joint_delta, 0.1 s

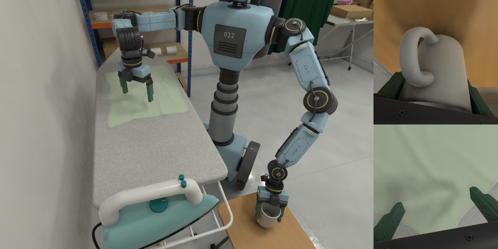R joints 92 37 -84 85 -89 97 -131, 514 -206 931, 0 0 -100, 0 100 0, 110. L joints 60 38 -121 60 33 -25 98, 509 395 517, 47 15 -87, -31 95 0, 78. Torso joints 190. Camera 1042 282 1379, -67 -35 -65, -47 88 1

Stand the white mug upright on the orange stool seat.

R500500500501500500500500 L473476507449503522497490
